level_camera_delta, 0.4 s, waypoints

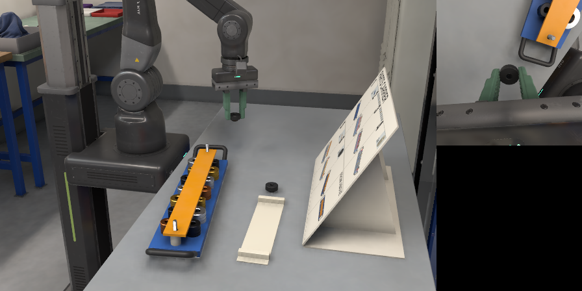R 36 450 1291, 0 100 1, -97 0 -24, 28. Base. Camera 584, -1 38 92, 100 1 0

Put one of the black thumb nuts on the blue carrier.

R433516448499469500472
